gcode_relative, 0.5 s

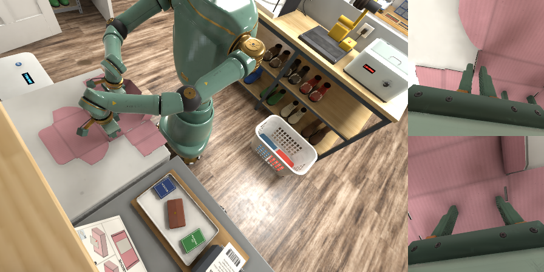R 524 -55 16, 20 0 -98, 3 -100 0, 76. L 607 94 52, -7 0 -100, 2 -100 0, 14. Base. Camera 716 534 785, -48 -24 -85, -72 66 22

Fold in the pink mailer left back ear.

T1 G91 G1 X0.0 Y0.0 Z0.0 A0.0 B0.0 C0.0 S76.0
T2 G91 G1 X-18.5 Y0.0 Z11.1 A0.1 B-4.0 C0.1 S0.0
